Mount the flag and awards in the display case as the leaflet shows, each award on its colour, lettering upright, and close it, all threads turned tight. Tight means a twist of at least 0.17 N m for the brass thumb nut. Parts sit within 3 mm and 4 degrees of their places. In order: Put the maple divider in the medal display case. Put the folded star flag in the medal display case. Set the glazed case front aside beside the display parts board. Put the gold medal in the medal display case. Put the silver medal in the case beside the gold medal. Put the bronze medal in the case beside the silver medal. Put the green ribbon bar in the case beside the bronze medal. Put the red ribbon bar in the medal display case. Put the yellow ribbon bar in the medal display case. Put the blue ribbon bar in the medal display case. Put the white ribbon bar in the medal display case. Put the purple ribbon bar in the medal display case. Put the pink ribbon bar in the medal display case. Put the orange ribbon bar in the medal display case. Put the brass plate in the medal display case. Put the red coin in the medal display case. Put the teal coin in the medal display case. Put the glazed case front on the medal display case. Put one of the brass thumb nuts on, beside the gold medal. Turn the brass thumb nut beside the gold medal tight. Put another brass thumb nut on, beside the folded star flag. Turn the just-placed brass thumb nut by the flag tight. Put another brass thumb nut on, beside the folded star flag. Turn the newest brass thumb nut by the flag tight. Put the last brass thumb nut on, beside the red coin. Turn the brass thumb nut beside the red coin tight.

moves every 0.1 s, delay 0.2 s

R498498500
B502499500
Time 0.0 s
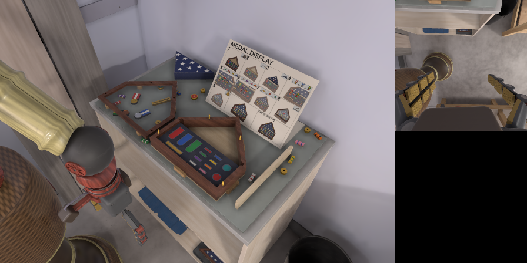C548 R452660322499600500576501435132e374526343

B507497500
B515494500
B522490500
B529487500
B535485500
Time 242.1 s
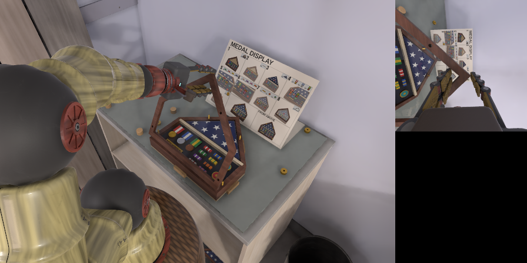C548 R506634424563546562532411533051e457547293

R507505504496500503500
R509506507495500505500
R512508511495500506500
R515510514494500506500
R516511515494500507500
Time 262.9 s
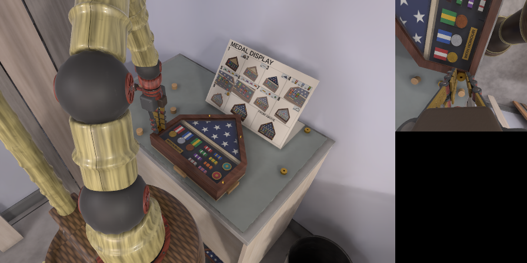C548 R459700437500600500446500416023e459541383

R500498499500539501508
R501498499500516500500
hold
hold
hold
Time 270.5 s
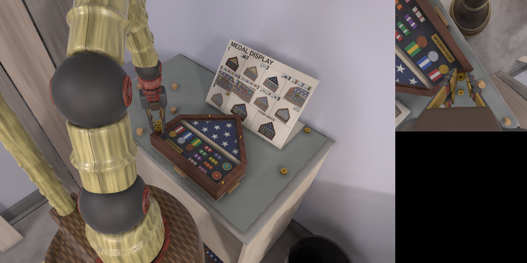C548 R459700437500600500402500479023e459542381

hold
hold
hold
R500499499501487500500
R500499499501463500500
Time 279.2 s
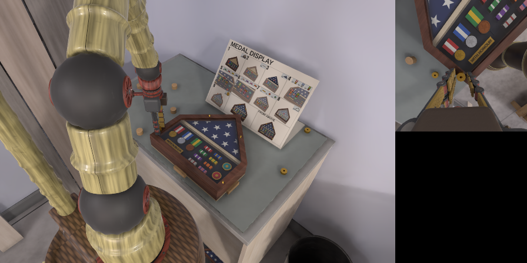C548 R459700437500600500509500400031e459543381

R500498499500436499500
R500498499500435499500
R500499498500435500500
R500499498500436500500
R501498498500436500500
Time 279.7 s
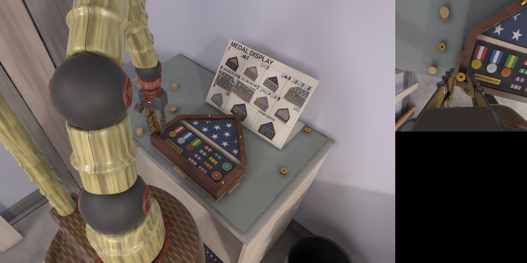C548 R459700437500600500594500465031e459543381

R501498499500436499500
R500498499500436499500
R499499499500435499500
R500498499500435500500
R500498498500436500500
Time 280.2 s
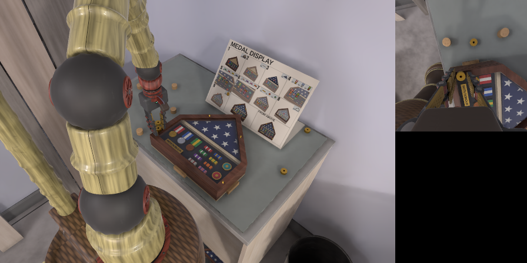C548 R459700437500600500572500569031e459543381

R501498498500436500500
R500498498500436499500
R500498499500435499500
R500498499500435500500
R500499499500436500500
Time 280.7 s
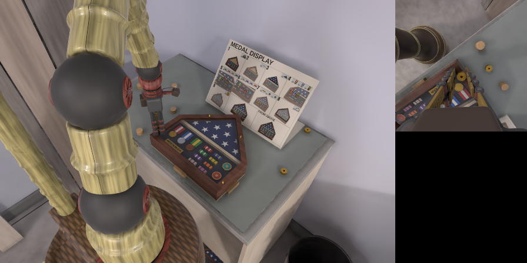C548 R459700437500600500468500595031e459543381

R500499499500440500500
R500498498500461500500
R500498498500484500500
hold
hold
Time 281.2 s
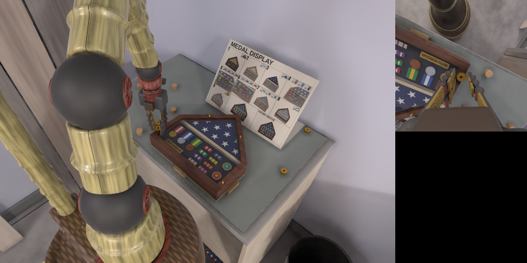C548 R459700437500600500403500525031e459543381

hold
R500498499500500500488
hold
hold
hold
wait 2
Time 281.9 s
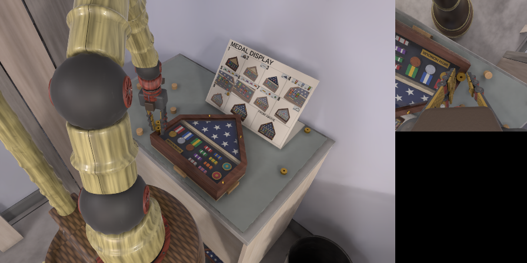C548 R459700437500600499403500522028e459543381

hold
hold
R501498498501513500495
R501498498501537500500
R501498498500556500500
R501498498500564500500
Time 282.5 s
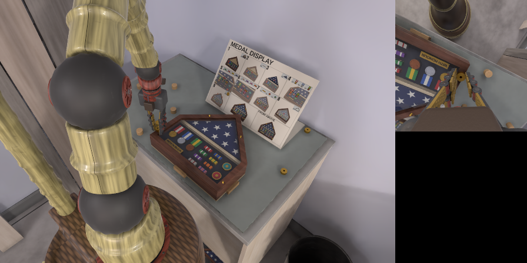C548 R459700437500600500406500533023e459543381

R501498498500565500500
R501498498500565500500
R501498498500565501500
R501498498500565501500
R501498498500565500500
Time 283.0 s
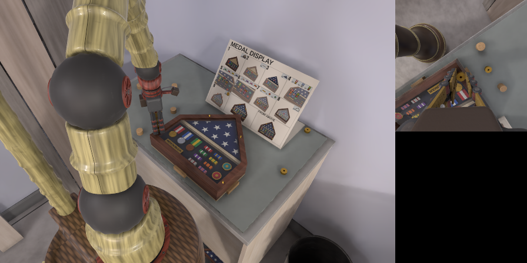C548 R459700437500600500486500599023e459543380

R501498498500565500500
R500498498500566500500
R500498498500565500500
R500498498500565501500
R500498498500564501500
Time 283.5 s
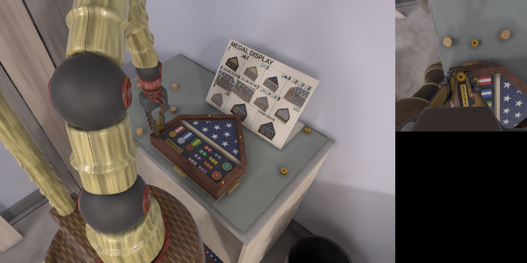C548 R459700437500600500584500554023e459543380

R500498498500565501500
R500498498500565500500
R500498498500565500500
R500498499500564500500
R500498499501564501500
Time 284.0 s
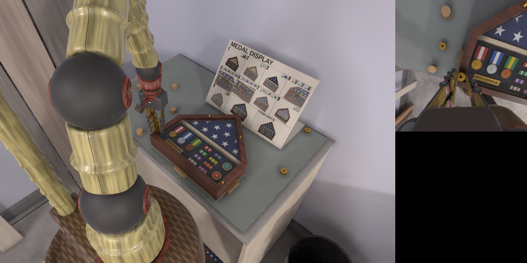C548 R459700437500600500585499448023e459543380

R500498499501564500500
R501498499501564500500
R501498499500565500500
R501498499500565501500
R501498499501564500500
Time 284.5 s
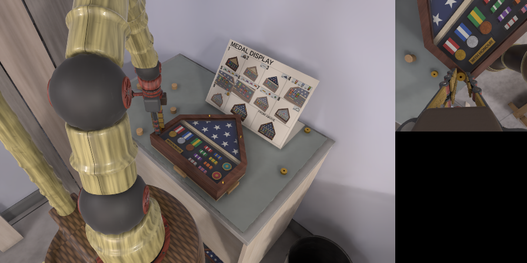C548 R459700437500600500491500400023e459543380

R501498499501564500500
R501498498500564500500
R501498498500551500510
R501498498500528500508
hold
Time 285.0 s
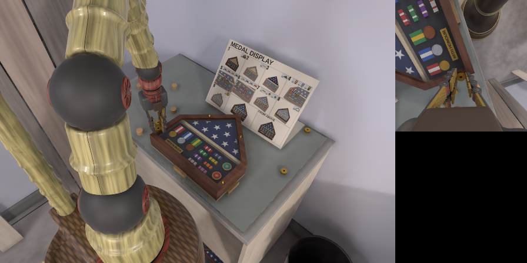C548 R459700437500600500407500465023e459543380

hold
hold
hold
hold
hold
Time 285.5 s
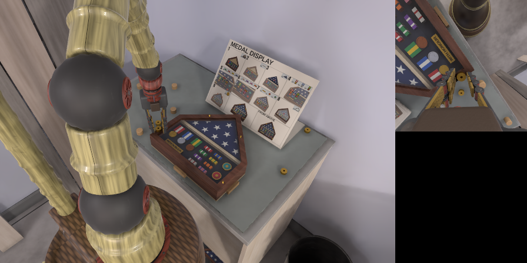C548 R459700437500600500402500479031e459543380

R500499499500487500500
R500498499500465500500
R500498498500447499500
R500498498500441499500
R500499498500440500500
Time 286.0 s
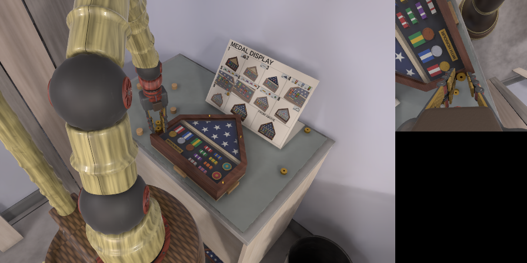C548 R459700437500600500413500450031e459543380

R500498499500439500500
R501498499500439500500
R500498498500440500500
R500499498500440500500
R500498498500440500500
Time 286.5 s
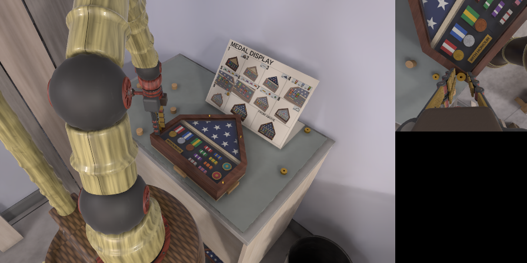C548 R459700437500600500501500400031e459543380

R500498499500439500500
R500498499500440500500
R501499499500440499500
R501499498500440499500
R500498498500452500500
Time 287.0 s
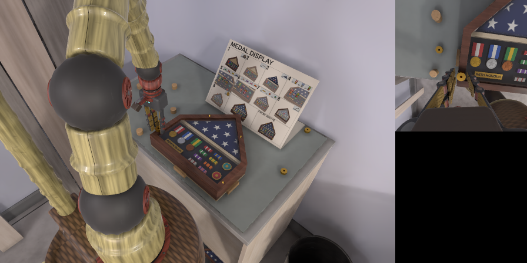C548 R459700437500600500587500451031e459543380

R500498498500474500500
R500498499
hold
hold
R500498499500500500485
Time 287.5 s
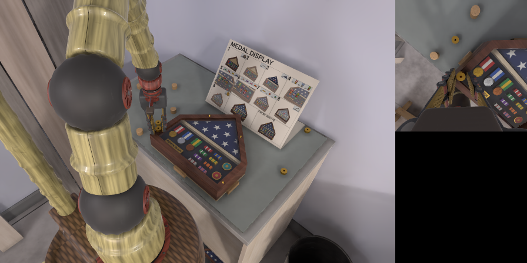C548 R459700437500600500600500503031e459543380

hold
hold
hold
hold
hold
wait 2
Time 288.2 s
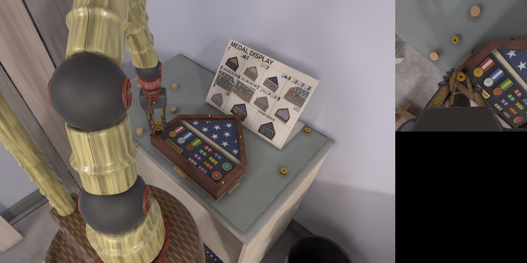C548 R459700437500600500600500503023e459543380

R501498498500514500492
R501498498501537500500
R501499498501556500500
R501499498500563501500
R501499498500564501500
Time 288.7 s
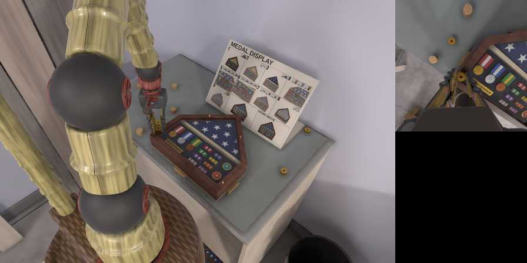C548 R459700437500600500598500482023e459543380

R501498498500564500500
R500498498500564500500
R500498498501564500500
R500498498501563500500
R501499498500563500500
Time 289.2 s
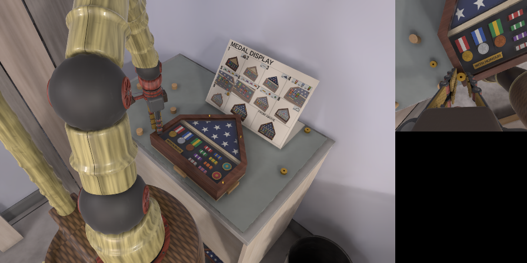C548 R459700437500600499528499404023e459543380

R501499498500558500500
R501498498501548500500
R500498499501532500500
R500498499500516500500
hold
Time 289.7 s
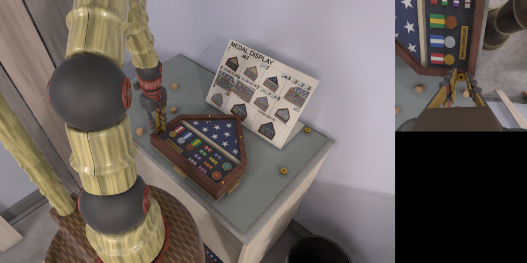C548 R459700437500600500434500425023e459544380

hold
R501498499501500500490
hold
R501498499500501500500
R501498499500506500500
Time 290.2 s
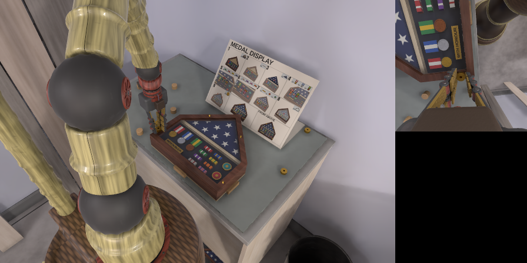C548 R459700437500600500424500435023e459544380

R501498499500512500500
R501498499500510499500
R501498499500505499500
hold
hold
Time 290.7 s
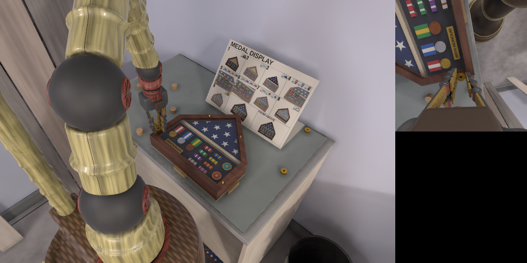C548 R459700437500600499417499444023e459544380

hold
hold
R501498498501510500500
R501498498501518500500
R501498498500515500500
hold
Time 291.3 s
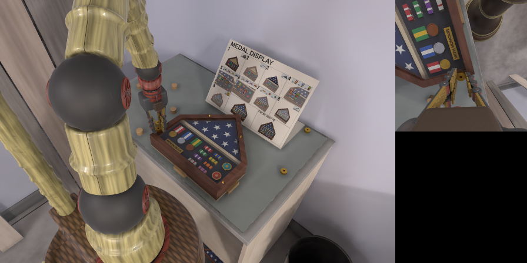C548 R459700437500600500412500452023e459544380

hold
R501498498500510500500
R501498498500518500500
R501499497500515500500
hold
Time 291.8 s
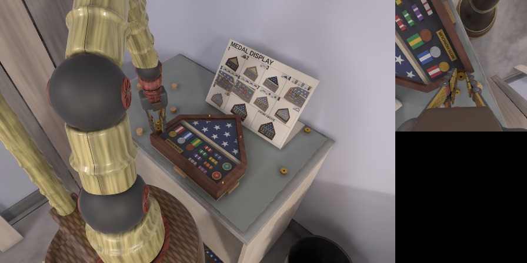C548 R459700437500600500406500467023e459544380

R501499497500502499500
hold
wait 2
R500498498500500500500
hold
hold
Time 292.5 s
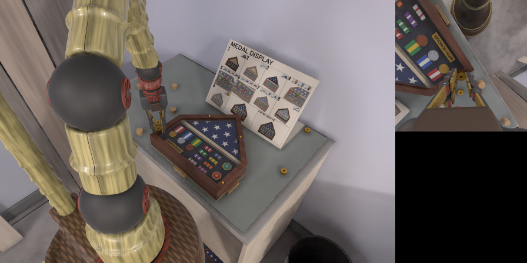C548 R459700437500600500403500476023e459543380

hold
hold
hold
hold
hold
R500498498500500500511
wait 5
R500497500
R500490499
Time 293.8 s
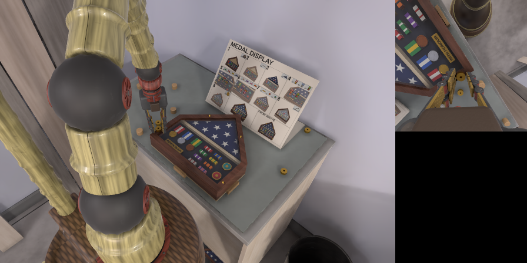C548 R459700437500600500403500476033e459543380

R501483499500498500500
R500478501500490500500
R499479506500480500500
R497485512500468500500
R496491517500461499500
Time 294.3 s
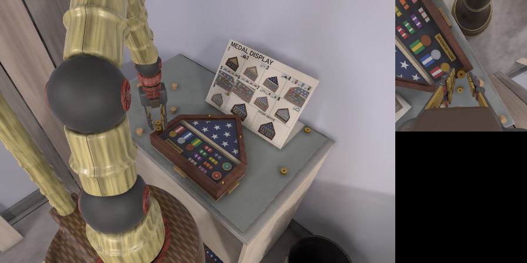C548 R459695437500600500404500471034e459541377

R496497518500457499500
R495499520500457500500
R496502520500456500500
R496505520500456500500
R496509520500456500500
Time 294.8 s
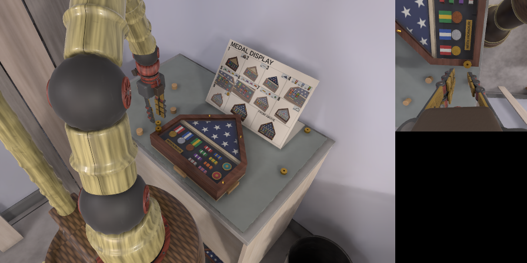C548 R457692446500600500442500419034e458541380

R495513520500457500500
R495517519501457500500
R496519517501458500500
R497521513501462500500
R498522509501469500500
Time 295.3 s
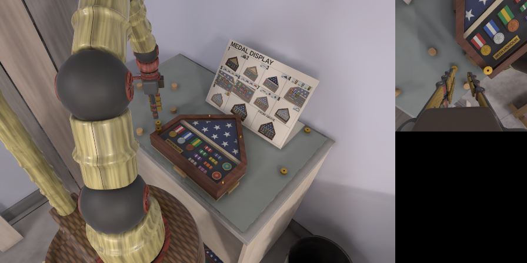C548 R455697456500600499507499400034e457549389

R499521505501480500500
R499516502501490500500
R500508500
hold
R500498498500500500500
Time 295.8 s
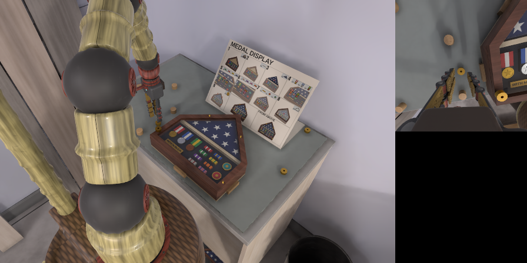C548 R454709462500600500557500418034e456558396

hold
hold
hold
hold
hold
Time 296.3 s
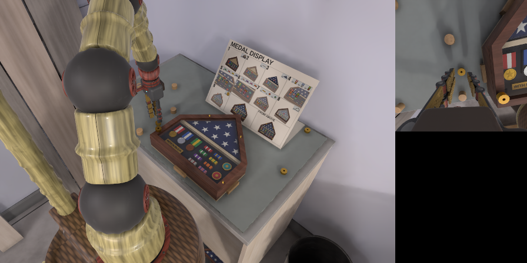C548 R454710462500600500558500418034e456559397

R502505498
R503511498
R502516498
R501514500
R500511499
R500506498501500500485
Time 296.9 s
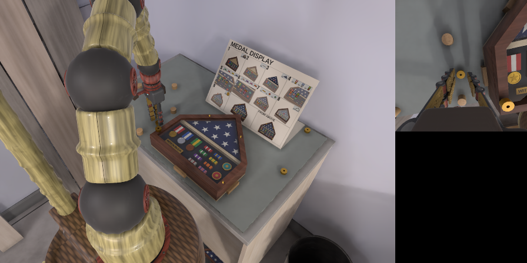C548 R455715462500600499558500418034e456561399

R500501498
hold
hold
hold
hold
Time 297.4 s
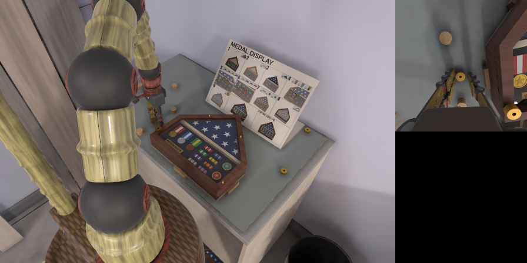C548 R455718462500600500558500418033e456564400

hold
hold
R500497499
R500491499
R502482499500498500500
R505471499500488500500
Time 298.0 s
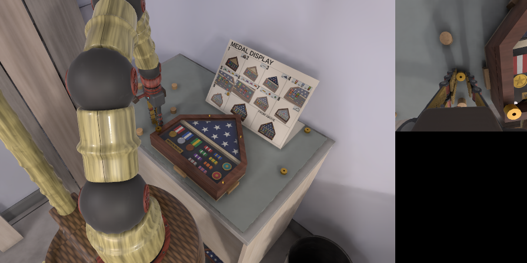C548 R455717462500600500558500418023e456564400

R510465498500477500500
R517466497500464500500
R523471497499455499500
R526476497499449499500
R528480498500448499500
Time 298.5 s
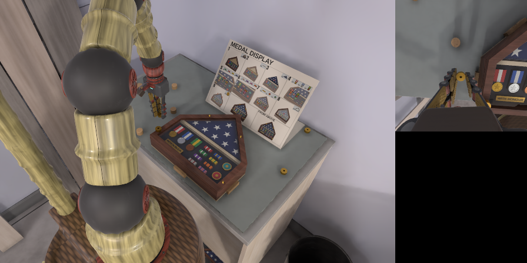C548 R458705462500600501579501438023e459555394

R530484497500448499500
R532486496500448499500
R532488496500448499500
R532491496500448499500
R532493496500448499500
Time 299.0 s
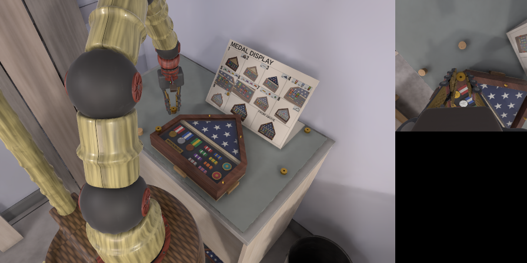C548 R474695461500600500595500532023e466550389

R533494497500448499500
R533496497500448499500
R532497497500448499500
R531498496500448499500
R530499496500448499500
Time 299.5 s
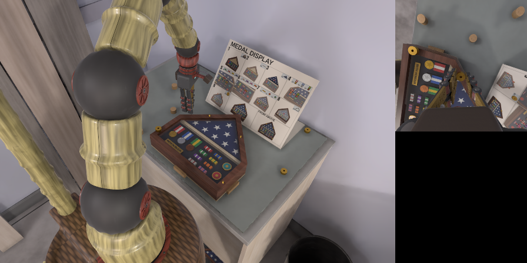C548 R491693459500600500533500594023e474549388

R529500496500448499500
R527501496500449499500
R523501497500454499500
R517502497500461499500
R512502498500472500500
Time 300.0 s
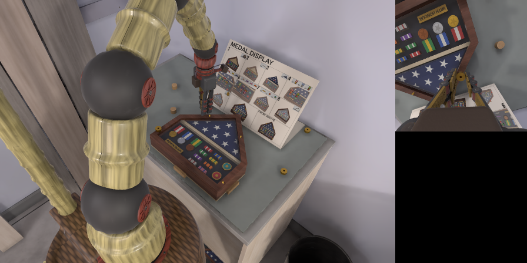C548 R506694458500600500447500585023e482550387

R507503498500482500500
R504501499501491500500
hold
hold
R500498498500500500500
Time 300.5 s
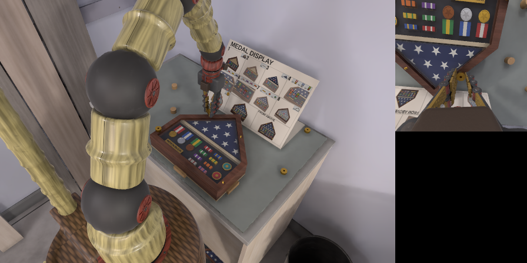C548 R510696458500600500420500560023e485552388

R500498498
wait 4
R499500498
R499502498
R499503498
R500501499
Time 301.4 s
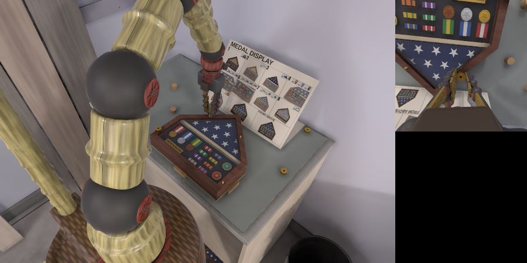C548 R510696458500600500420500560023e485552388

R500501499
R500502498
R500503498
R500502498
R500501498
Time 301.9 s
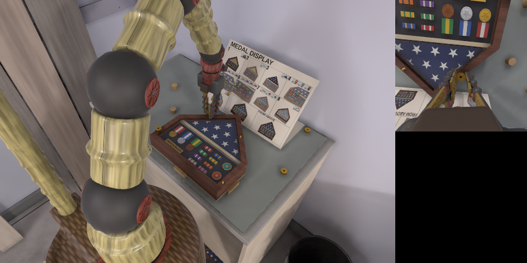C548 R510698457500600500420500560023e485553389

hold
hold
R500499498500524500500
R500499498500549500500
R500499498500563501500
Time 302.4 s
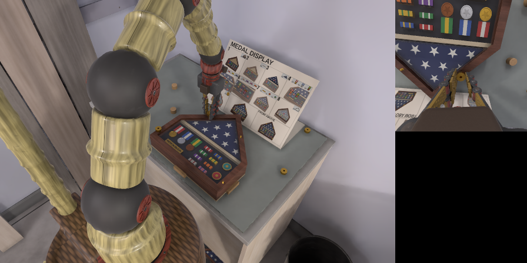C548 R510699458500600500420500560023e486554389

R500499498500563501500
R500499498500564501500
R500499497500564500500
R499499497500564500500
R499499497500563501500
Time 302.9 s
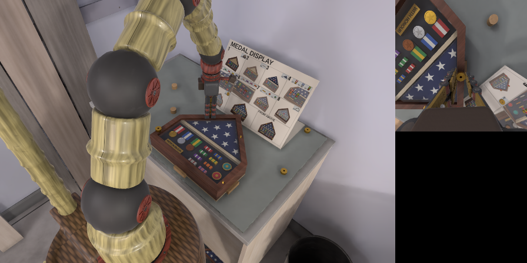C548 R510699458500600500505500600023e486554389

R499499497500563501500
R499499498501564501500
R499499498500564501500
R499498498500564501500
R499499498500564501500
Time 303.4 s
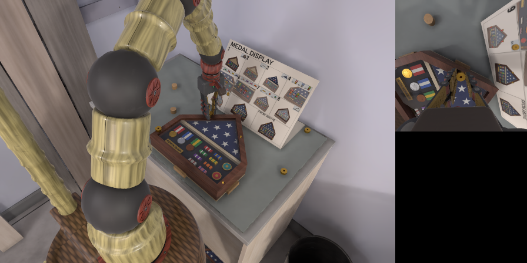C548 R510699458500600500592500540023e485554389

R499498498500564501500
R499499498501563501500
R499499498501563501500
R499498499501564501500
R499498499500564501500
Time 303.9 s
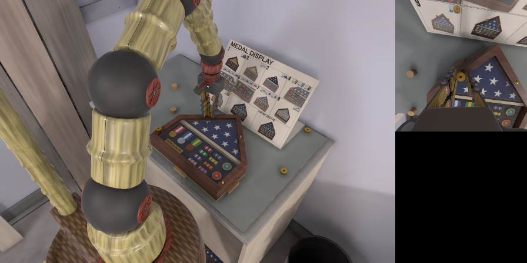C548 R510699457500600500583500444023e485554389

R499498499500564501500
R499498499500563500500
R499498499501563500500
R500498499501564500500
R500498499501564501500
